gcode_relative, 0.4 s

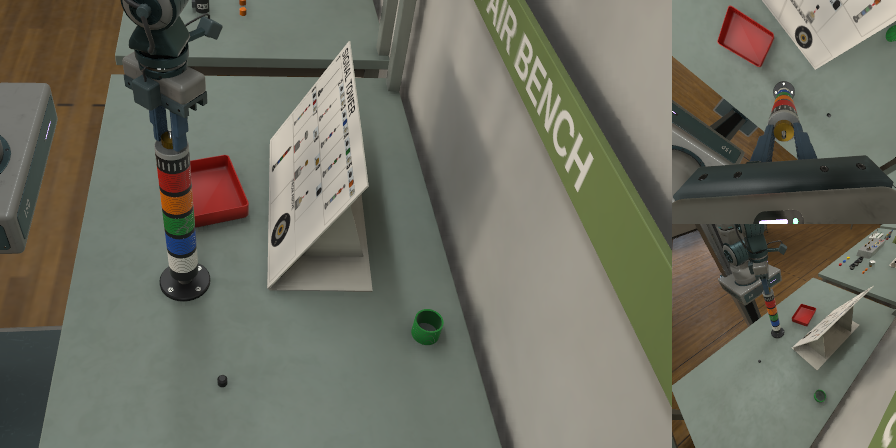R 410 -91 337, 0 0 -100, 76 -65 0, 26. Base. Camera 499 -909 1000, 15 68 -72, 99 -11 9

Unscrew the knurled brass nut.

G91 G1 X-0.4 Y0.1 Z1.1 A-0.1 B0.0 C47.9 S0.3
